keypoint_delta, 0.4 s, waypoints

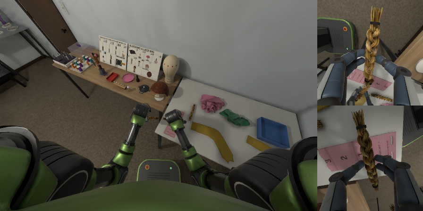R 125 802 346, 0 100 -1, -54 -1 -84, 23, tips 0 -21 145, 12 18 146, -12 21 147. L -94 758 373, 0 100 0, 5 0 100, 23, tips 0 21 145, 12 -19 146, -12 -19 147. Base. Camera 1644, 0 84 54, 100 0 0

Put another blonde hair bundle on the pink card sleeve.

R502553498492499489508500514t500511497i500490496m500490496 L500500500499500485501500515t500490497i500510496m500510497 B500500500
